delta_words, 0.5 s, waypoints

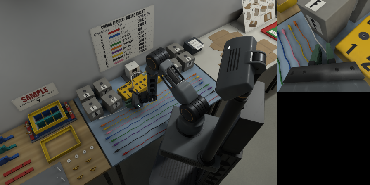R -124 1203 850, -86 50 -5, -5 0 100, 16. Base. Camera 1242, -3 78 62, 100 4 0

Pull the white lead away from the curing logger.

R left 2 down 14 away 3 cw 3 B500500500
